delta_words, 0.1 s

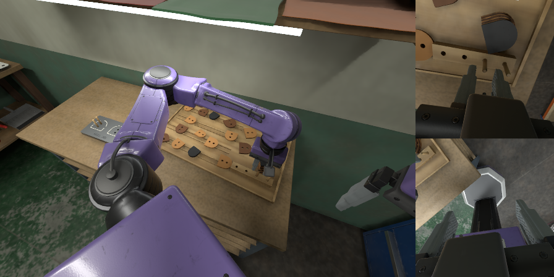R 254 269 51, 0 100 0, 64 0 -77, 94. L 181 511 285, 0 100 0, 88 0 -47, 28. Base. Head 50 51. Camera 597, 0 78 63, 100 0 0

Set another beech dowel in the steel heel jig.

R right 0 L right 2 down 22 tipaway 0 B500500500
